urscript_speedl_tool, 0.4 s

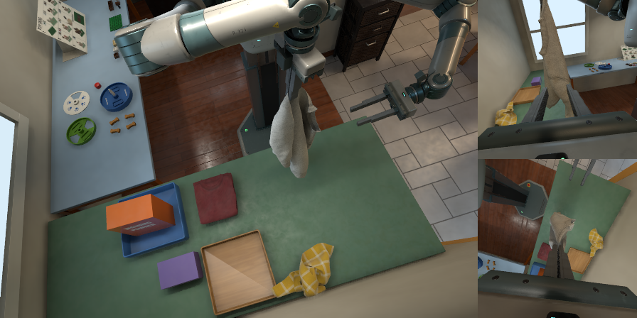R 47 595 425, -7 100 -3, 46 1 -89, 3. L 284 855 491, -95 20 -23, -23 0 97, 48. Base. Camera 1244, -15 91 38, 99 16 0

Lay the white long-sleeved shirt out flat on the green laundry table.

speedl(in_tool([-0.001, 0.000, -0.001, -0.02, 0.03, -0.41]), a=5) # right
rq_move(255) # right
speedl(in_tool([0.011, 0.015, 0.040, 0.00, -0.03, 0.01]), a=5) # left
rq_move(161) # left
set_base([0.000, 0.000, 0.000])
